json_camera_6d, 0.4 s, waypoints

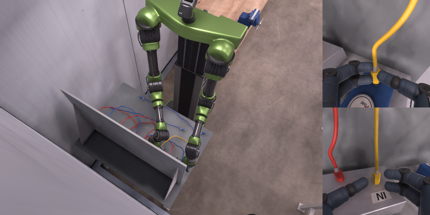R -36 324 1776, 9 73 68, 87 27 -41, 24, tips 0 -21 130, 12 21 130, -12 20 130. L 123 424 1751, -57 46 68, 71 69 12, 4, tips 0 10 126, 12 -12 131, -12 -12 131. Base. Camera 2692, -3 -42 -91
{"right": {"position": [-0.036, 0.324, 1.776], "rotation": [0.486, -0.626, 0.610, 0.869, 0.275, -0.411], "gripper": 0.024, "thumb": [0.000, -0.021, 0.130], "index": [0.012, 0.021, 0.130], "middle": [-0.012, 0.020, 0.130]}, "left": {"position": [0.123, 0.424, 1.751], "rotation": [0.411, -0.557, 0.722, 0.714, 0.689, 0.124], "gripper": 0.004, "thumb": [0.000, 0.010, 0.126], "index": [0.012, -0.012, 0.131], "middle": [-0.012, -0.012, 0.131]}, "base": [0.000, 0.000, 0.000]}

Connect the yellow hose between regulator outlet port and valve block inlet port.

{"right": {"position": [-0.036, 0.324, 1.776], "rotation": [0.486, -0.626, 0.610, 0.869, 0.275, -0.411], "gripper": 0.025, "thumb": [0.000, -0.021, 0.129], "index": [0.012, 0.021, 0.131], "middle": [-0.012, 0.021, 0.130]}, "left": {"position": [0.127, 0.418, 1.753], "rotation": [0.422, -0.543, 0.726, 0.705, 0.700, 0.114], "gripper": 0.000, "thumb": [0.000, -0.008, 0.114], "index": [0.012, 0.006, 0.120], "middle": [-0.012, 0.007, 0.120]}, "base": [0.000, 0.000, 0.000]}
